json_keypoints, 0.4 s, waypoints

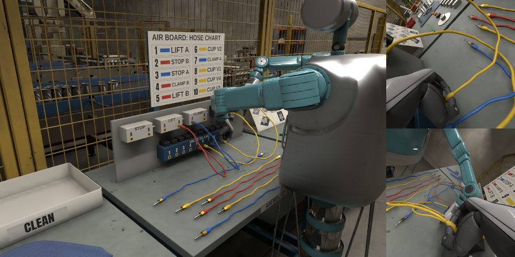R 499 -219 234, 2 1 -100, 1 100 1, 1, tips 18 35 105, 18 58 107, 7 45 63. L 531 -61 57, 5 30 -95, -10 95 29, 1, tips 18 -36 105, 18 -58 107, 6 -45 63. Base. Camera -265 934 541, 68 -67 -30, -70 -71 0
{"right": {"points": [496.9, -219.7, 354.5, 498.9, -229.2, 234.4, 499.1, -208.2, 234.6], "thumb": [18.1, 35.4, 105.5], "index": [18.4, 58.4, 106.9], "middle": [6.6, 44.5, 63.1]}, "left": {"points": [525.2, -96.7, 170.8, 530.1, -50.9, 59.6, 532.3, -70.5, 53.5], "thumb": [18.3, -35.8, 105.4], "index": [18.4, -58.3, 107.0], "middle": [6.1, -44.7, 63.1]}, "base": [0.0, 0.0, 0.000]}

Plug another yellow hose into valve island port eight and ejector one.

{"right": {"points": [497.0, -219.6, 354.6, 498.9, -228.7, 234.5, 499.1, -208.5, 234.7], "thumb": [20.0, 52.5, 95.3], "index": [21.9, 41.8, 96.6], "middle": [6.7, 44.6, 63.1]}, "left": {"points": [525.9, -96.3, 153.9, 531.4, -50.8, 42.5, 533.6, -69.8, 36.7], "thumb": [20.1, -52.9, 95.6], "index": [22.4, -41.4, 96.0], "middle": [6.1, -44.6, 63.2]}, "base": [-0.5, 0.3, 0.000]}
